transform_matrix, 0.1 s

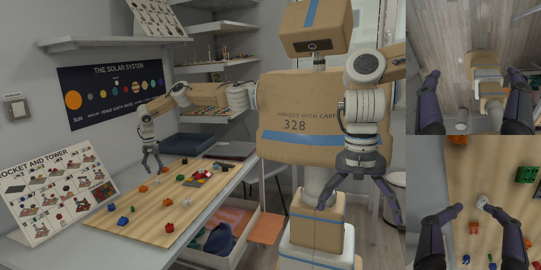R 31 -762 66, 0 0 -100, -1 100 0, 39, tips 0 -28 146, 0 27 146. L 391 120 233, 0 0 -100, 0 -100 0, 126, tips 0 75 146, 0 -74 147. Base. Camera 1009 107 591, -83 -48 -27, -47 87 -10
right matrix: -1.000 -0.014 0.000 0.031 -0.014 1.000 0.000 -0.762 0.000 0.000 -1.000 0.066; gripper: 0.039; thumb: 0.000 -0.028 0.146; index: 0.000 0.027 0.146
left matrix: 1.000 0.000 -0.003 0.391 0.000 -1.000 0.002 0.120 -0.003 -0.002 -1.000 0.233; gripper: 0.126; thumb: 0.000 0.075 0.146; index: 0.000 -0.074 0.147
base: 0.000 0.000 0.000

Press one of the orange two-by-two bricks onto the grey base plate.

right matrix: -1.000 -0.014 0.000 0.032 -0.014 1.000 0.001 -0.762 0.000 0.001 -1.000 0.066; index: 0.000 0.028 0.146
left matrix: 1.000 0.000 -0.003 0.392 0.000 -1.000 0.002 0.120 -0.003 -0.002 -1.000 0.233
base: 0.038 0.001 0.000
